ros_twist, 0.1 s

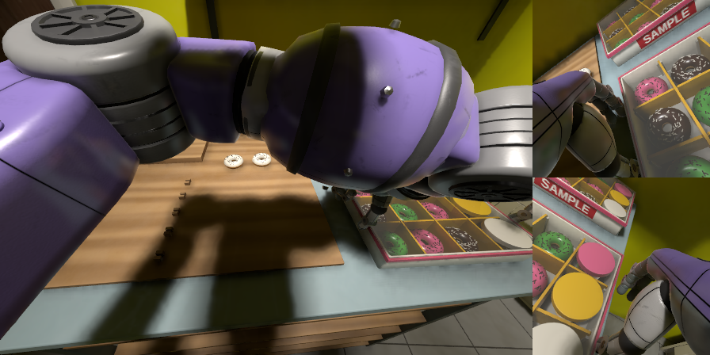R 430 -489 48, 0 0 -100, 99 -10 0, 61, tips 21 9 124, 22 85 125, 4 85 125, -13 85 122. L 436 -190 46, 0 0 -100, -99 -11 0, 57, tips 14 -11 124, 24 -84 125, 6 -84 125, -10 -40 65. Base. Camera 223 -6 316, 76 -5 -65, -7 -100 0

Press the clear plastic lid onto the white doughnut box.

right_twist: {linear: {x: -0.003, y: -0.018, z: -0.001}, angular: {x: 0.00, y: 0.00, z: 0.00}}
right_gripper: {position: 0.059}
right_thumb: {thumb_x: -0.018, thumb_y: 0.010, thumb_z: 0.001}
right_index: {index_x: 0.000, index_y: 0.000, index_z: 0.000}
right_middle: {middle_x: 0.000, middle_y: 0.000, middle_z: 0.000}
right_ring: {ring_x: 0.000, ring_y: 0.000, ring_z: 0.000}
left_twist: {linear: {x: -0.002, y: 0.014, z: -0.001}, angular: {x: 0.00, y: 0.00, z: 0.00}}
left_gripper: {position: 0.059}
left_thumb: {thumb_x: 0.000, thumb_y: 0.000, thumb_z: 0.000}
left_index: {index_x: 0.000, index_y: 0.000, index_z: 0.000}
left_middle: {middle_x: 0.000, middle_y: 0.000, middle_z: 0.000}
left_ring: {ring_x: 0.000, ring_y: 0.000, ring_z: 0.000}
cmd_vel: {linear: {x: 0.000, y: 0.000}, angular: {z: 0.00}}
